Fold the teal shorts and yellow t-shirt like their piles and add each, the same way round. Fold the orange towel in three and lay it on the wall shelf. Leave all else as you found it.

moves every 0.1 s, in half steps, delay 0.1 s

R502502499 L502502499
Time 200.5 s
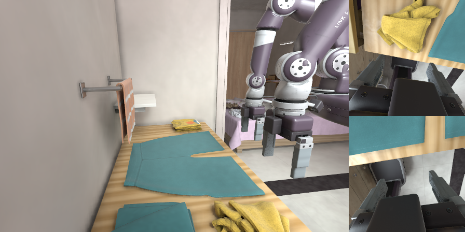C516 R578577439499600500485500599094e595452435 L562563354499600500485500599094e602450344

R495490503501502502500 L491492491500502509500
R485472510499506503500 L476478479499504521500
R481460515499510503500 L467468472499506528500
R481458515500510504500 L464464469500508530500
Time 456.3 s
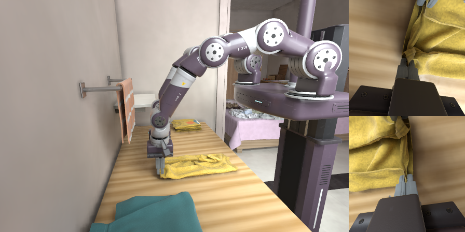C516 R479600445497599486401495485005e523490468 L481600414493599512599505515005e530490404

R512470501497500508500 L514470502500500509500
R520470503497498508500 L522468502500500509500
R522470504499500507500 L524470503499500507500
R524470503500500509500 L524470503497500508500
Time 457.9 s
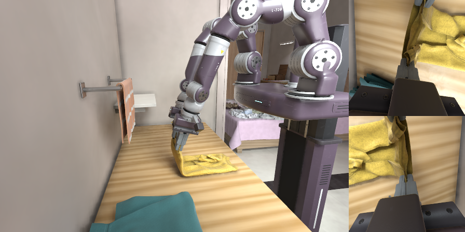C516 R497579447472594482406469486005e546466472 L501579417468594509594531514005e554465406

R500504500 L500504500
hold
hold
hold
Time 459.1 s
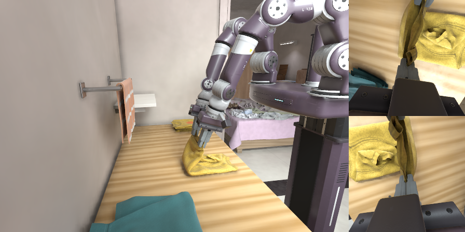C516 R524579452472594482406469486005e574466477 L527579421467594509594531514005e581465411

B485500500
hold
hold
hold
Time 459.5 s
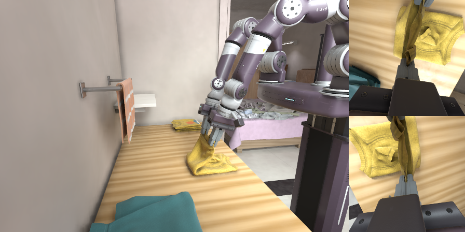C516 R529579453472594482406469486005e577466477 L532579422468594509594531514005e585465411

hold
hold
L500502500
hold
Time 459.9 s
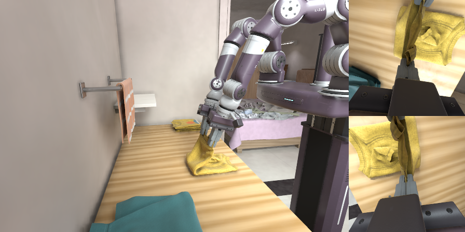C516 R529579453472594482406469486005e577466477 L532579422468594509594531514005e585465411

hold
hold
hold
hold
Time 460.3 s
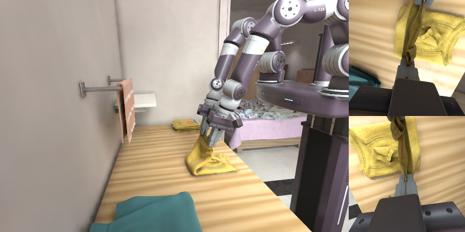C516 R529579453472594482406470486005e577466477 L532579422468594509594531514005e585465411

hold
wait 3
R509508500500500504500 L508508503500500504500
R517516502499500507500 L518516504499500507500
R522518502498500510500 L522518504498500510500
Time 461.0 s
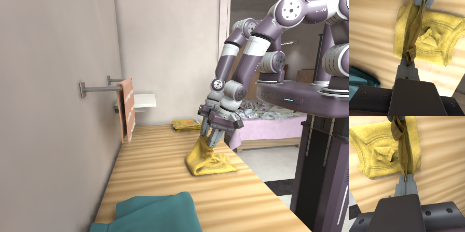C516 R531581453469593482407466487005e580468478 L534581422465593509593534514005e588467411

R521518505498500510500 L521518505498500510500
R515520512503500510500 L520518503498500510500
R518518504498500510500e508508498 L521520501497500508500
R522516495496498509500 L519520497496498509500e516514505
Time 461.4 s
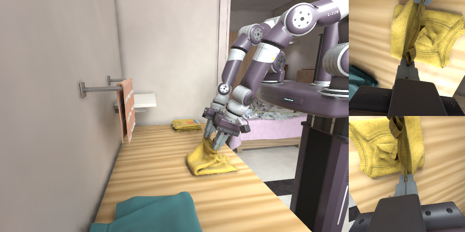C516 R534584455463591483409461486005e586472480 L538584423459591508591539513005e596473411

R527518491493498508500 L519518501498498510500e500506509
R523520497496500509500 L521518510501500511500
R518520504498500510500e506508499 L521520510500502509500e494506510
R516520505500500509500e499510494 L518520504499500507500e493510508
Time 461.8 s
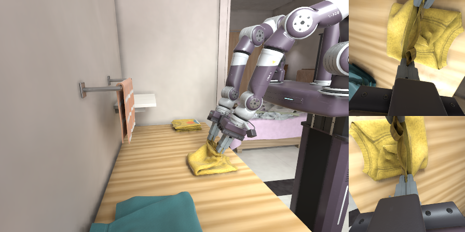C516 R539588454457588479412454487005e587474479 L542589424453588507588546513005e596474413

R514520502499500507500e495510491 L515520503499500507500e495512507
R514522502499500507500e495514491 L514522502500500509500e493514508
R515524503497500508500e495516491 L514522502500500509500e493516508
R515522503497500508500e494516489 L514522502499500507500e494516510
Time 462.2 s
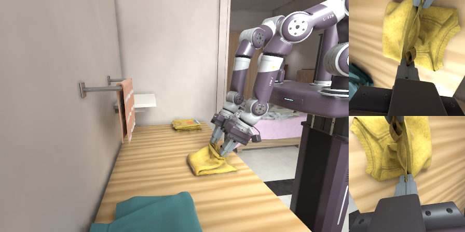C516 R541592454453586479414450488005e586477477 L545592425448585506585551513005e595477415

R514520502499500507500e492516489 L514522502497500508500e492518511
R514522502500500509500e494518488 L514522502497500508500e492520511
R515522503500500509500e494522488 L514522502499500507500e490520512
R515522503499500507500e494522488 L514520502500500509500
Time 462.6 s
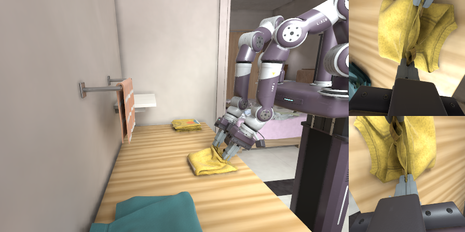C516 R545596455448583478418445488005e585481474 L548597425444583505583555513005e593481418

R513520502499500507500 L512520501499500507500
L509514500498500505500
hold
R500504500498500501500
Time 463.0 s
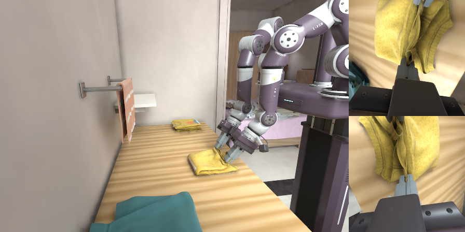C516 R546599455445581478419442488005e585484472 L550599425441580505580558512005e593485419

hold
hold
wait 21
Le483498507
Re500500500 Le462496513
